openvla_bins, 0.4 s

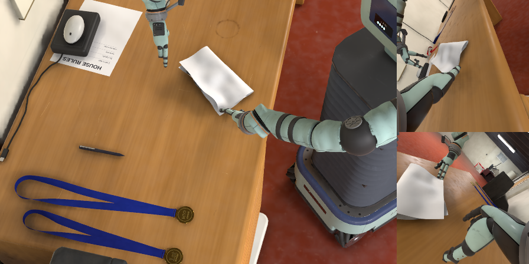R -102 -244 1787, 7 49 87, 2 87 -49, 49, tips 13 -3 104, 13 81 105, 6 37 62. L 114 6 1719, -13 63 77, 44 73 -52, 24, tips 47 -87 63, 22 -119 83, 4 -128 86. Camera 2253, -6 -49 -87

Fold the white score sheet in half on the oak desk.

126 127 129 128 129 129 156 128 128 128 128 128 128 128 128 128 128 128 128 128 128 128 77 128 128 128 128 127 127 128 128 128
